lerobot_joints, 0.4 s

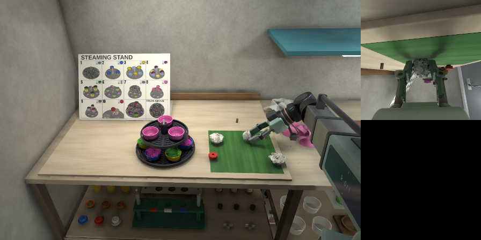R joints 77 79 104 104 48 -84 -100, 355 -596 835, 72 19 -67, -26 97 0, 41. Torso joints 630. Base. Camera 272 268 1456, 35 -76 -55, -91 -40 -3
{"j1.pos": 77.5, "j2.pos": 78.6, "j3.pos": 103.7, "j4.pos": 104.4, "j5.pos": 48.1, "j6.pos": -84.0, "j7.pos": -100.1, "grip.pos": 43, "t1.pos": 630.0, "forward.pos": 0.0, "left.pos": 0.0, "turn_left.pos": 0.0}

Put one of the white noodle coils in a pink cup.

{"j1.pos": 77.3, "j2.pos": 79.8, "j3.pos": 102.3, "j4.pos": 102.9, "j5.pos": 47.6, "j6.pos": -84.6, "j7.pos": -99.0, "grip.pos": 37, "t1.pos": 630.0, "forward.pos": 0.0, "left.pos": 0.1, "turn_left.pos": 0.0}
